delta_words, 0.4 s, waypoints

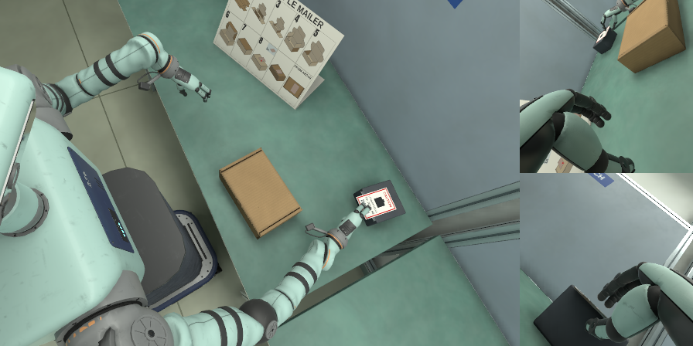R 426 895 203, 62 57 54, 43 -82 38, 26, tips 13 20 105, 18 58 105, 3 59 105. L -100 834 538, 14 99 9, -96 12 24, 54, tips 13 -6 104, 18 -73 105, 3 -72 105. Base. Camera 971, 12 94 33, 99 -12 0

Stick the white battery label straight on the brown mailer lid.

R right 22 away 8 tipaway 0 open 1t500499499i500500500m501500500 L left 1 cw 1t500500500i500500500m500501500 B500501500
